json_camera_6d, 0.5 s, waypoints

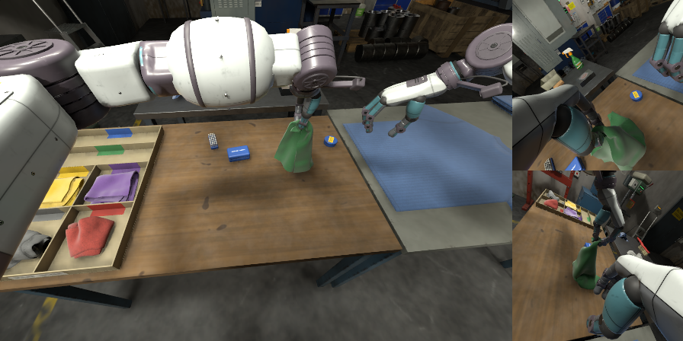R 386 -129 592, 0 64 77, -91 -32 26, 44, tips 21 26 153, 30 90 154, 6 90 154. L 146 -152 607, 0 64 77, -17 76 -63, 1, tips 21 -50 152, 31 -72 154, 5 -72 154. Base. Head -6 50. Camera 1408, 0 -64 -77
{"right": {"position": [0.386, -0.129, 0.592], "rotation": [-0.414, 0.701, -0.581, -0.910, -0.320, 0.264], "gripper": 0.044, "thumb": [0.021, 0.026, 0.153], "index": [0.030, 0.090, 0.154], "middle": [0.006, 0.090, 0.154]}, "left": {"position": [0.146, -0.152, 0.607], "rotation": [0.986, 0.131, -0.105, -0.168, 0.756, -0.632], "gripper": 0.001, "thumb": [0.021, -0.050, 0.152], "index": [0.031, -0.072, 0.154], "middle": [0.005, -0.072, 0.154]}, "base": [0.000, 0.000, 0.000], "head": [-0.099, 0.881]}

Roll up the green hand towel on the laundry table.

{"right": {"position": [0.386, -0.129, 0.592], "rotation": [-0.414, 0.701, -0.581, -0.910, -0.320, 0.264], "gripper": 0.044, "thumb": [0.021, 0.026, 0.153], "index": [0.030, 0.090, 0.154], "middle": [0.006, 0.090, 0.154]}, "left": {"position": [0.164, -0.095, 0.623], "rotation": [0.986, 0.131, -0.104, -0.168, 0.755, -0.634], "gripper": 0.000, "thumb": [0.024, -0.073, 0.143], "index": [0.029, -0.055, 0.148], "middle": [0.006, -0.064, 0.151]}, "base": [0.000, 0.000, 0.000], "head": [-0.099, 0.880]}
